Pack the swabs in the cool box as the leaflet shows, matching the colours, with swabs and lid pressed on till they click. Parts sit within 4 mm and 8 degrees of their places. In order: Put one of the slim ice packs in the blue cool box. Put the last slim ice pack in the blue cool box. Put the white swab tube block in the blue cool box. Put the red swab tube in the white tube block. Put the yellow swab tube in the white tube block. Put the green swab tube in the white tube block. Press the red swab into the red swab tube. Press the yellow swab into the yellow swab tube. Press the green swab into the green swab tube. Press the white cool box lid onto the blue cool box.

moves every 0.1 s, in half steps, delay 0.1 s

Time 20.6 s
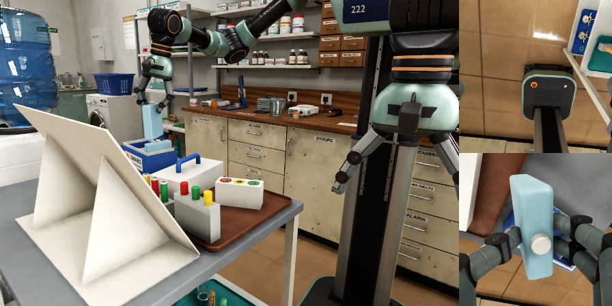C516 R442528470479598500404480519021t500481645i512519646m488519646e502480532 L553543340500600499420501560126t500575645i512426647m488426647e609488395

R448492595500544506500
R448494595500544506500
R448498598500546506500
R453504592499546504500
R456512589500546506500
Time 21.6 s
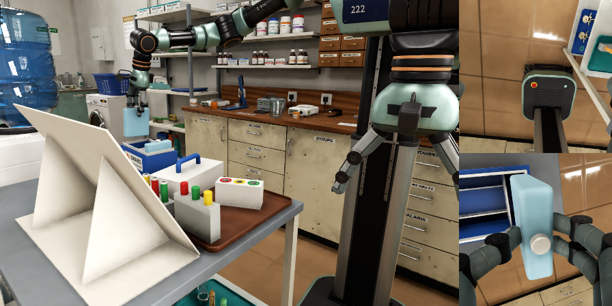C516 R418537508477596514436474572021t500481645i512519646m488519646e499468539 L553543340500600499420501560126t500575645i512426647m488426647e610488395

hold
hold
hold
R503504503498500496500
R503512503498500493500
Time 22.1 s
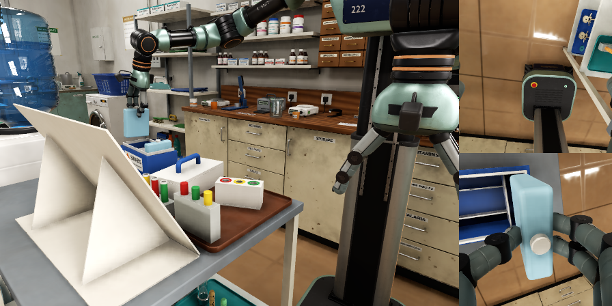C516 R419537508477596514436474572021t500481645i512519646m488519646e499469539 L554543340500600499420501560126t500575645i512426647m488426647e610488395

R503512500
R504510498
R507504501
R509500505
R505502504501500498500
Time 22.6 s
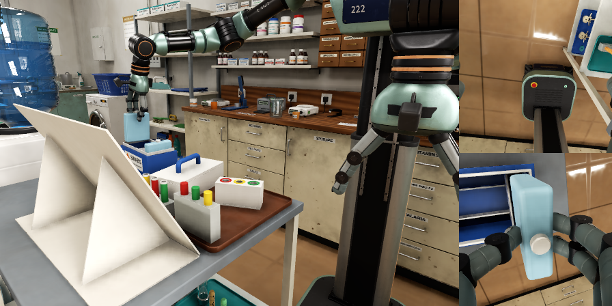C516 R419541508480597514435477572021t500481645i512519646m488519646e499472536 L553543340500600499420501560126t500575645i512426647m488426647e610488395

R499506502504500495500
R493510499505500494500
R490512502505500494500
R494514500
R502516501503500500500
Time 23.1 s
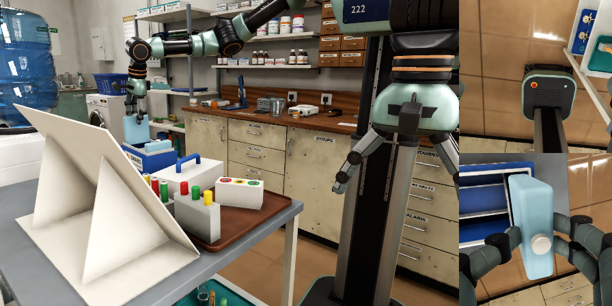C516 R417544508484597516434477572021t500481645i512519646m488519646e498476529 L554543340500600499420501560126t500575645i512426647m488426647e610488395

R503516503
R503514503
R504506501
hold
R503496500
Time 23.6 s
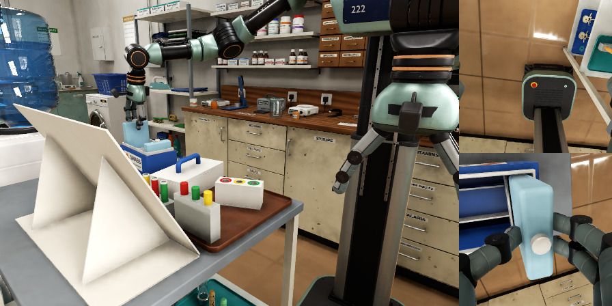C516 R417549508485597517434477571021t500481645i512519646m488519646e498478526 L554543340500600499420501560126t500575645i512426647m488426647e610488395

hold
hold
R504510501
R504524501
R506536500
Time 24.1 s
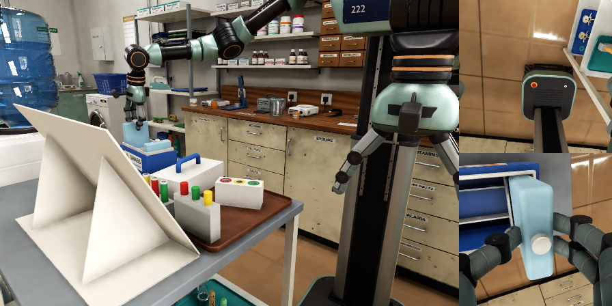C516 R417550508484597517434477571021t500481645i512519646m488519646e498478525 L554543340500600499420501560126t500575645i512426647m488426647e610488395

R506536500
R504532501
R504522501t500516494i500487496m500488496
R504510501t500506498i500496499m500496499
Rt500499500i500501500m500501500
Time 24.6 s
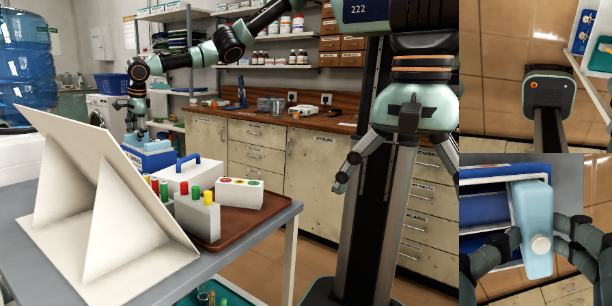C516 R417559508485597517434477571021t500481645i512519646m488519646e499481519 L553543340500600499420501560126t500575645i512426647m488426647e610488395

Rt500498500i500502500m500502500
Rt500497500i500503500m500503500
Rt500496500i500504500m500504500
Rt500493500i500507500m500506500
hold
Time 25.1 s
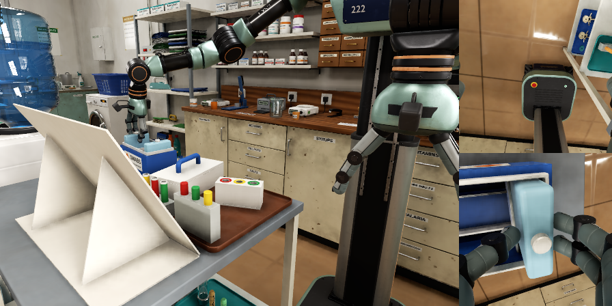C516 R417560508484597517434477571028t500477645i512522647m488522646e499481519 L554543340500600499420501560126t500575645i512426647m488426647e610488395

Ri500504500
Rm500502500
hold
hold
R503464503
R504430498t500495500i500504500m500505500
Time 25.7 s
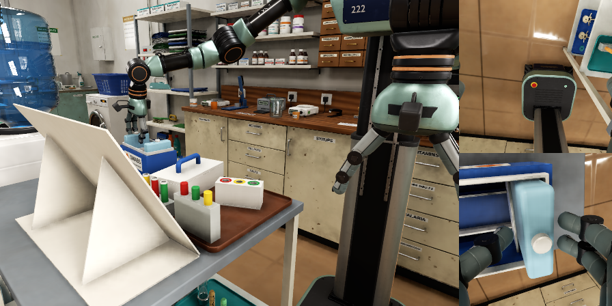C516 R417560508484597517434477571039t500471645i512528647m488528647e499481519 L554543340500600499420501560126t500575645i512426647m488426647e610488395

R514410483500504500500t500487500i500513500m500513500
R528414461497510500500t500483500i500517500m500517500
R542446436496518499500m500513500
R554482415493524499500t500493500
R557504402493526499500
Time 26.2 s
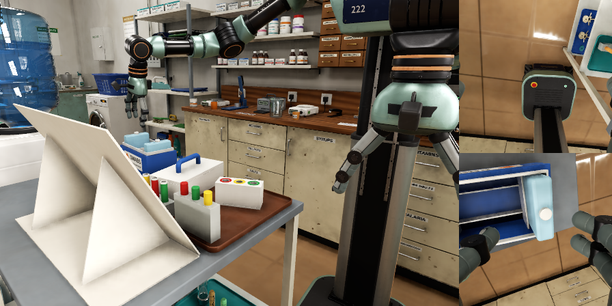C516 R421542501485597517439477576069t500456645i512542647m488542647e499478528 L554542340500600499420501560126t500575645i512426647m488426647e609488395

R556510400493526499500i500501500
R555512402493524499500
R558512407496524499500
R565514408496524499500
R570516412494524500500
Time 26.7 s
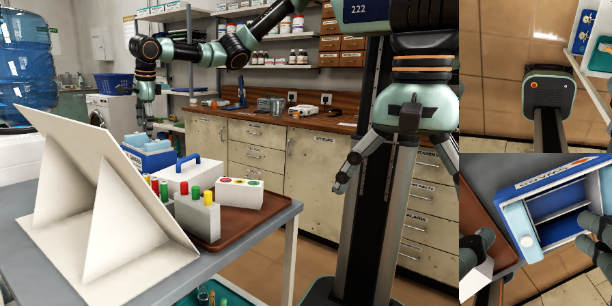C516 R436545475489598514458483589073t500454645i512545647m488544647e503488516 L553543340500600499420501560126t500575645i512426647m488426647e609488395

R575516412493526499500
R577512416493526499500
R580512421496526499500
R585516428496524499500
R588514430496524499500
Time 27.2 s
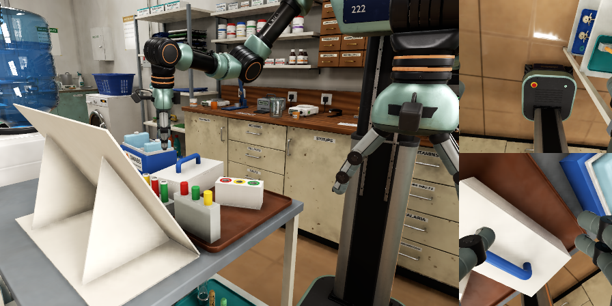C516 R455549452493599511480487597073t500454645i512545647m488544647e513498503 L554543340500600499420501560126t500575645i512426647m488426647e609488396

R593510437496526499500
R595508441497526497500
R595508447497524497500
R597510448496524499500
R599512448496524499500
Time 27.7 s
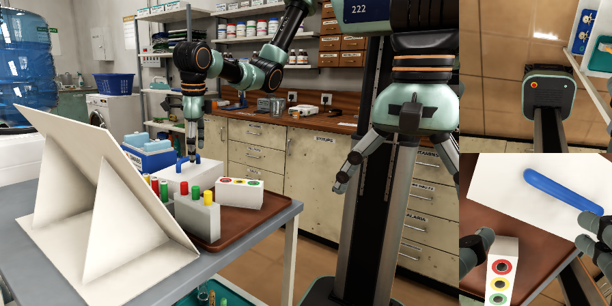C516 R479553435496599509502491600073t500454645i512545647m488544647e529507492 L554543340500600499420501560126t500575645i512426647m488426647e609488396

R598512447497524497500
R594516448497524497500
R571528463496518499500
R545536478498510499500
R521526491498504499500
